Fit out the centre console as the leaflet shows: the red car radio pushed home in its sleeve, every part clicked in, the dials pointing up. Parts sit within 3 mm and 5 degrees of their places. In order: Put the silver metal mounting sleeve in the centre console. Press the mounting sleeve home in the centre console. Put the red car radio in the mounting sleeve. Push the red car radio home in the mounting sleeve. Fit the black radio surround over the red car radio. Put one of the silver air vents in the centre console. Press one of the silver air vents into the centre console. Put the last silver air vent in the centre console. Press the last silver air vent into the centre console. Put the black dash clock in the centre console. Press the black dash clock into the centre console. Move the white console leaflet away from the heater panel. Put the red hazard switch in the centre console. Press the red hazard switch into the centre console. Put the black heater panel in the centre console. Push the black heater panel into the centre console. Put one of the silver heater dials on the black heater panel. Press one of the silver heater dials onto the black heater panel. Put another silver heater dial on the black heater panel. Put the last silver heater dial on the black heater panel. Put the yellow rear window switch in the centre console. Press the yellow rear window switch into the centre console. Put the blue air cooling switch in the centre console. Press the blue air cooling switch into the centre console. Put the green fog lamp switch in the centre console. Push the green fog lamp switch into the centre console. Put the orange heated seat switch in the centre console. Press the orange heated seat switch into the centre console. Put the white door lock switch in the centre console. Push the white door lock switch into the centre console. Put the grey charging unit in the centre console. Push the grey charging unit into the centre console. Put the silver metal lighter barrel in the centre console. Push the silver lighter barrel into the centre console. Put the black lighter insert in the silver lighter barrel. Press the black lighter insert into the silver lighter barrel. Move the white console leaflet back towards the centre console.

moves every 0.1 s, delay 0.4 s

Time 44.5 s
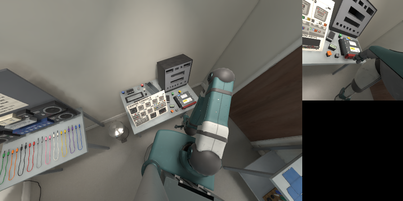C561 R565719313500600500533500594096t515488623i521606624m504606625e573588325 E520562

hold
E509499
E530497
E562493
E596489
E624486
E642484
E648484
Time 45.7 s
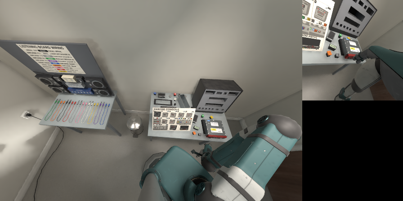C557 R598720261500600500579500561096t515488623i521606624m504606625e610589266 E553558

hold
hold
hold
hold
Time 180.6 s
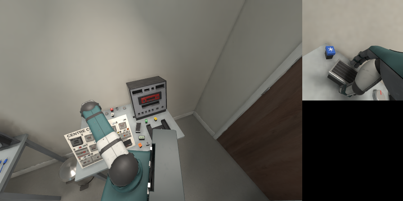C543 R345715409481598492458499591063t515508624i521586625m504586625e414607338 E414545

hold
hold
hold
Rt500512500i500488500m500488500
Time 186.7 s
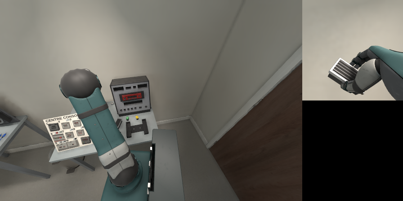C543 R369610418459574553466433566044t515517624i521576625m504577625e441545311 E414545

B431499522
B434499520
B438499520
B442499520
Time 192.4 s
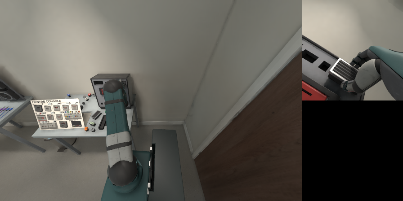C543 R420643449472535589498407536044t515517624i521576625m504577625e450577346 E414545

R502500500503500500500
R501501500504500500500
R500502501504500500500
R500502501504500500500
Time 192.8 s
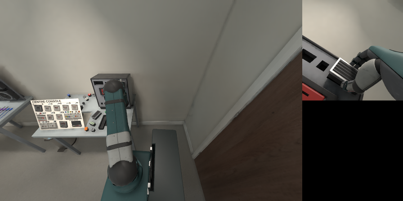C543 R421642450473535590499407536044t516517624i521576625m504576625e451577347 E414545

R500502501504500501500
R500503502504500501500
R499503504503500500500
R498503505502500500500
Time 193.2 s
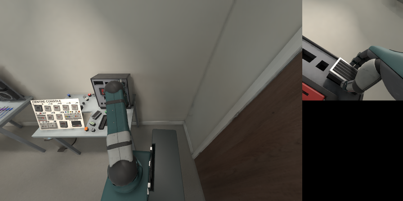C543 R421643450473530592499405531044t516517624i521576625m504576625e451579348 E414545

hold
R499500500501500500500
hold
R500500500
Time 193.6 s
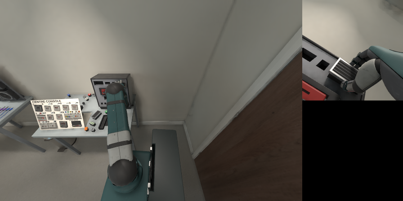C543 R421644452473525593499403526044t516517624i521576625m504576625e450583350 E414545

hold
R500500502
R499501504
R499501505
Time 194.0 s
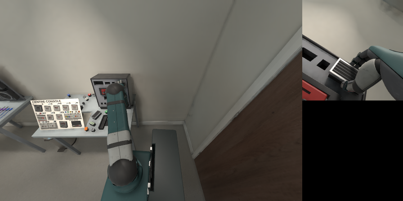C543 R421644452473524593499403525044t515517624i521576625m504576625e450584350 E414545

R500501504
R500501504
R499501504
hold
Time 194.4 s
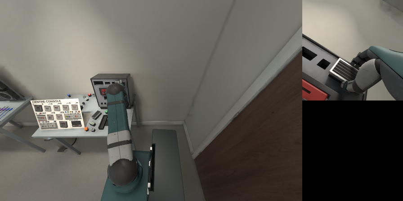C543 R420644453473524593499403525044t515517624i521576625m504576625e450585350 E414545

R500500501501500499500
hold
R500500500500500500500
Rt501519496i499488498m501494498
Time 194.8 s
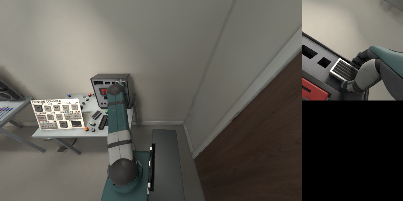C543 R420645455473524593500403525044t515517624i521576625m504576625e450586351 E414545

Rt500507499i500496499m500498499
Rt500499500i500501500m500501500
Rt500497500i500503500m500503500
Rt500496500i500505500m500505500
Rt500492500i500509500m500509500
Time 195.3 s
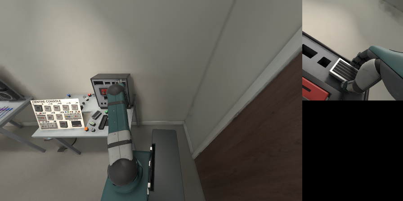C543 R420645455474524593499403525045t515516624i521576625m505577625e450587351 E414545

Rt500494500i500506500m500506500
Rt500497500m500503500
R500499499
R500498494
R500496488m499503500
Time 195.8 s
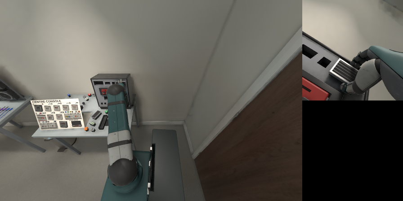C543 R420645455474524593499403525056t515511624i521582625m504582625e450587351 E414545

R500496485m500501500
R500496487
R500498492500500500500
hold
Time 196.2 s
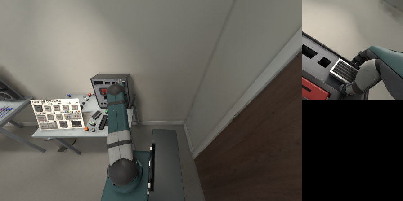C543 R420644454474524593499403525061t515509624i521585625m504584625e450586351 E414545

hold
hold
Rt500512500i500487500m500488500
hold
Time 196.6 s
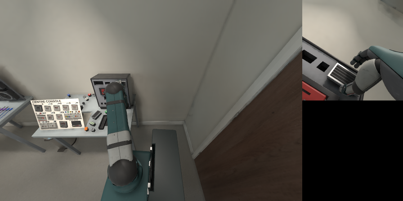C543 R421643449473524593499403525062t515509624i521585625m504585625e450582349 E414545

Rt500511500i500488500m500488500
Rt500510500i500488500m500488500
Rt500509500i500489500m500488500
Rt500510500i500495500m500495500
Rt500504500i500496500m500495500
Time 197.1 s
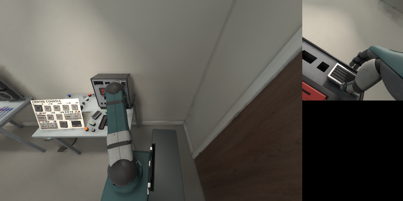C543 R421643449473524593499403525044t515517625i521576625m504577625e450582349 E414545

Rt500504500
Rt500503499i500497500m500498500
Rt501512496i500491497m500496498
R499500499t500501500i500499500m499500500
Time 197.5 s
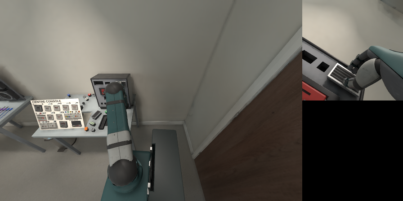C543 R421643449473524593499403525021t515528625i521564625m504564625e450582349 E414545

Ri500502501
R499500502m500501501
R500501505
R500502507
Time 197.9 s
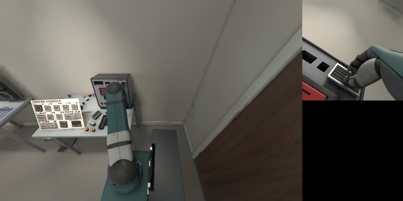C543 R421643449473524593499403525011t515534623i521559625m504561625e450582349 E414545

R500502508
R500502508
R500502507
R500502506
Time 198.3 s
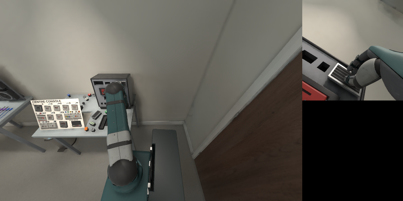C543 R420643450473524593499403525014t515532624i521561626m504561625e450583349 E414545

R500502507
R500502507m500501501
R500504507
R500504507m499503503
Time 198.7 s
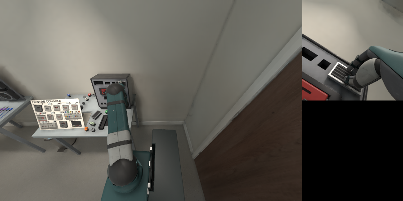C543 R420644453473524593499403524014t515532624i521561626m504561625e450585351 E414545

hold
Rt500501500m499504503
Rt500501500m499505503
hold
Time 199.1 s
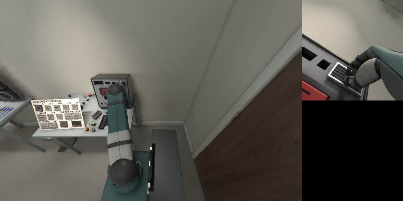C543 R420643454474523594499403524013t515532624i521561626m505559624e450586352 E414545

R500503502t500488500i500512500m499518503
R500501494t500472499i500524500m499532502
R497499485498499499500t500475499i500523499m499534501
R490500478497498497500t500485499i500514499m500527498
R481507474494497494500t500496500m501504499
R473516474490497491500m501494500
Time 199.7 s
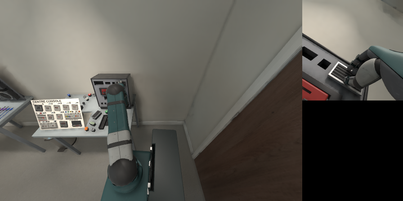C543 R420644453474524593499403525025t515526625i521567626m504565624e450586351 E414545

R467522473488495488500m500491500
R463528472487494486500t500501500m500494500
R460532472485493484500
R458533475485492482500
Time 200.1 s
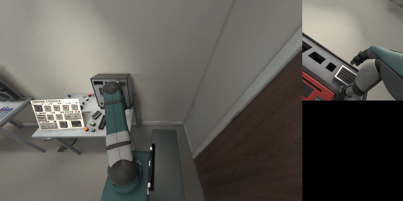C543 R415646444473532591492405531069t515506624i521586625m504594625e448580348 E414545

R457534478485491481500
R456537480485491480500
R455539485485490480500
R455540491485490480500
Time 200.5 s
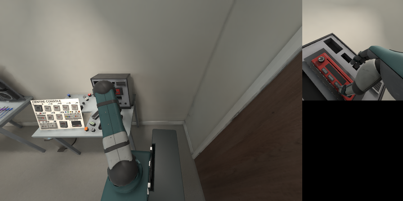C543 R400660432475554580469417547064t515507624i521586625m504586625e441575342 E414545

R454540496486489480500
R452539499486489480500
R451537497486489481500
R451535491486489483500
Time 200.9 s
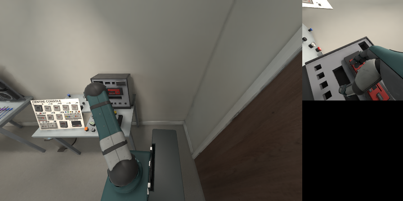C543 R382677425485576563441441556064t515507624i521586625m504586625e433576339 E414545

R456531486488489485500
R464525484491491488500
R473518484493493491500
R480513486495495494500
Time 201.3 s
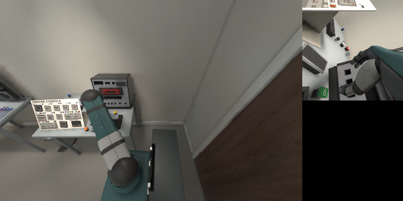C543 R363694423500589545420473553064t515507624i521586625m504586625e424586339 E414545

R485509488496496496500
R489505491498497497500
R493503493498498498500
R495502495
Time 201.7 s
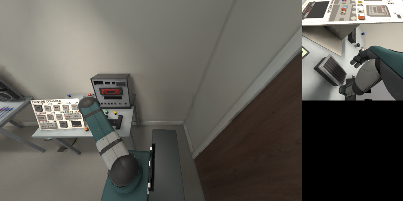C543 R350704416511593534411494545064t515507624i521586625m504586625e416597338 E414545

R497502497
hold
hold
hold
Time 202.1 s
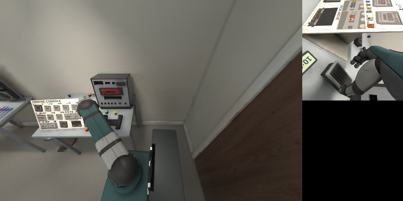C543 R346706413513594531409499541064t515507624i521586625m504586625e413601337 E414545

R501505501
R502511503500500499500
R503514504
R502513504
R501512505
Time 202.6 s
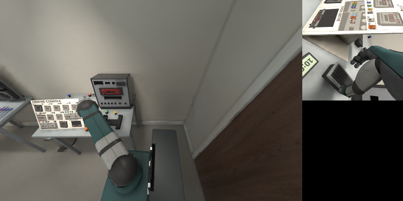C543 R346707412513594531409499541064t515507624i521586625m504586625e413601336 E414545

R502511504
R502509503
R501506502
R500504502
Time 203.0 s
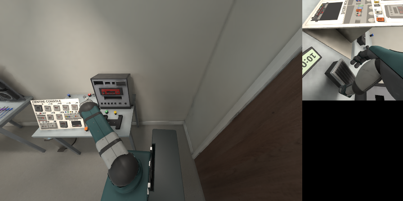C543 R347712414514594531409500541064t515507624i521586625m504586625e413606337 E414545

R500503501500500500500
R501502500
R500501500
hold
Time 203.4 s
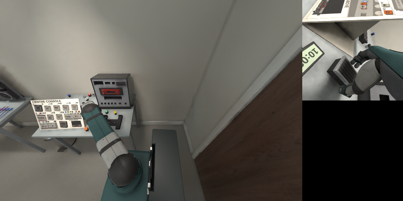C543 R347716415514594531409500542064t515507624i521586625m504586625e413610338 E414545

hold
R500500500
hold
hold
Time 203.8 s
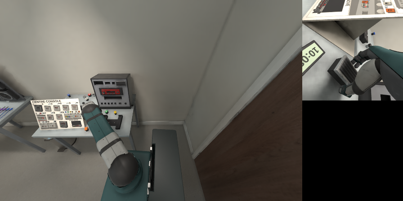C543 R347717416515594531409500542064t515507624i521586625m504586625e413611338 E414545

Rt500512500i500487500m500488500
hold
Rt500511500i500489500m500489500
Rt500507500i500497500m500500499
Rt501519497i499491499m500497499
Rt502530492i499484496m500493497
R500497500t503529492i499482496m500491498
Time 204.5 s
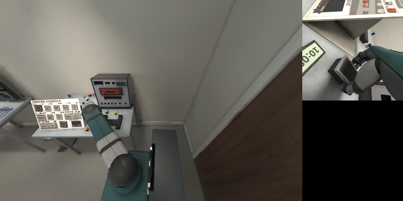C543 R347717416515594531409500542048t515515624i521577625m504578625e413611338 E414545

R500491500t503531491i500478494m501487497
R500485499
R500480499t502530492i499479495
R499474500t502529492i499482496m500488498
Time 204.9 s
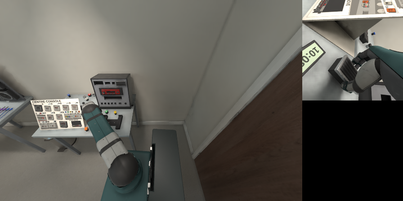C543 R347717416515594531409500542044t515518624i521576626m504578625e413611338 E414545

R500473500t501528493i499483497m500489498
R500479500t501526494i499485497m500490498
R500489500t501524494i499486497m500491498
Rt501522495i499487497
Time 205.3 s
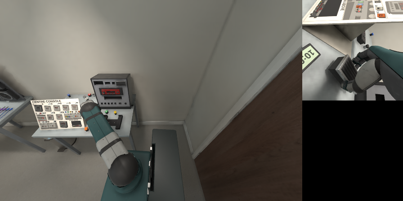C543 R347711415514594531409500542043t516518624i522574625m504577625e413606338 E414545

Rt500520496i499488498
Rm500492499
R507490502500501500500t500521496
R520472505499503500500t501522495m501492498
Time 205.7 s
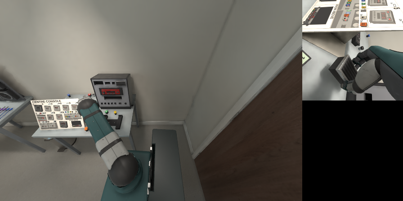C543 R347703415514594531409500542043t516518624i521575625m504577625e414600337 E414545

R530458505499505500500
R534454501499506501500t501523495i500487497m501491498
R534453496501505502500t501524495i500485497
R535451493503505503500t501526494m500490498
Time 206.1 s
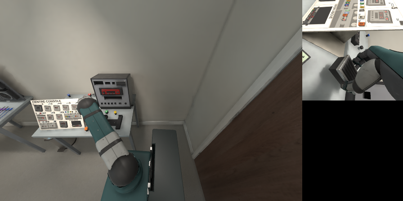C543 R349700416515594531410500543044t515517624i521575625m504577625e415598337 E414545

R535450492505504504500
R534451494506504505500
R534452494507504505500
R535452493508503504500
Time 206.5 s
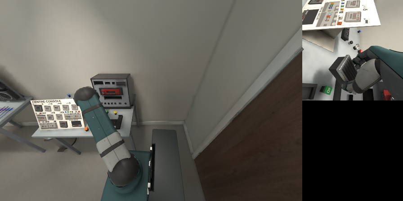C543 R363681415515594530413498549043t515517624i521574625m504577625e423579334 E414545

R536453493508503504500
R536454495508504504500
R537455497507505504500t501525494i499486497
R539456496506506503500
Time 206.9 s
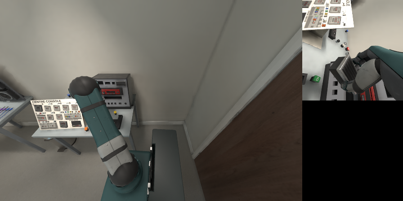C543 R377660413510592539417486554043t515517624i522574625m504577625e434560325 E414545

R540457493505507504500
R541458491504507504500
R541459489504508504500
R542459488504508505500
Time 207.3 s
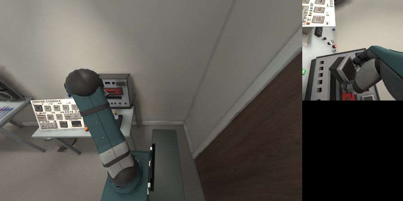C543 R391641411507587549421475556043t515517624i521574625m504577625e445546313 E414545

R534468490503507504500
R518483495501504502500
hold
hold
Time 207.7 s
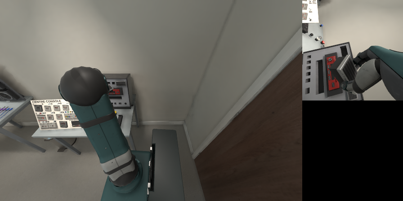C543 R408623406506584554430466562043t515517624i521574625m504577625e457538299 E414545

R502500501
hold
hold
Rt500524495
